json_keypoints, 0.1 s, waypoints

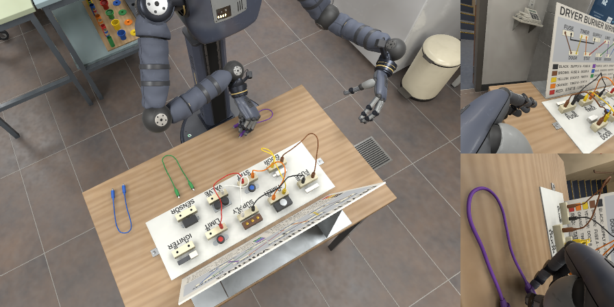R 368 -100 22, 22 -50 -84, 91 42 0, 0, tips 14 36 125, 16 57 126, 6 44 66, -10 42 58, -22 41 53. L 539 236 140, -16 -79 -59, -96 25 -9, 96, tips 15 12 123, 21 -106 124, 4 -106 125, -13 -107 122, -28 -104 102. Camera 941 -442 1131, -42 20 -89, 51 86 -4
{"right": {"points": [340.9, -40.9, 123.1, 358.7, -104.6, 22.5, 376.9, -96.3, 22.4], "thumb": [14.5, 36.2, 124.9], "index": [15.8, 56.9, 126.5], "middle": [6.4, 44.5, 66.2], "ring": [-10.0, 41.7, 58.4], "little": [-21.5, 40.7, 53.2]}, "left": {"points": [557.4, 330.9, 210.3, 482.8, 250.4, 134.7, 594.6, 221.1, 144.6], "thumb": [15.0, 12.0, 123.1], "index": [21.1, -105.7, 124.2], "middle": [4.0, -106.2, 125.3], "ring": [-12.5, -106.9, 121.5], "little": [-28.1, -104.4, 102.2]}}

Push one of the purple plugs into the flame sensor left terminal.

{"right": {"points": [341.4, -41.1, 123.8, 359.1, -104.8, 23.2, 377.4, -96.3, 23.1], "thumb": [15.6, 43.8, 122.7], "index": [16.7, 49.1, 124.2], "middle": [6.4, 43.5, 67.3], "ring": [-10.0, 41.9, 59.8], "little": [-20.9, 39.7, 54.7]}, "left": {"points": [557.9, 330.4, 210.8, 483.1, 250.4, 134.8, 595.0, 221.2, 144.1]}}
